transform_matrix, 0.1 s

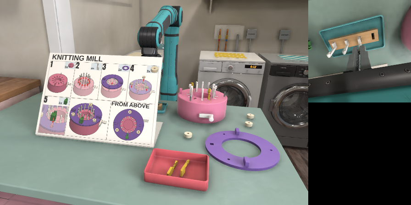R 546 -13 90, 0 0 -100, 0 100 0, 5. Camera 1497 212 399, -92 -20 -35, -21 98 1
matrix: -1.000 0.002 0.002 0.546 0.002 1.000 -0.001 -0.013 -0.002 -0.001 -1.000 0.090; gripper: 0.005

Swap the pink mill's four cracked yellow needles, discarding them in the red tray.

matrix: -0.999 -0.042 0.001 0.547 -0.042 0.999 -0.001 -0.010 -0.001 -0.001 -1.000 0.116; gripper: 0.000
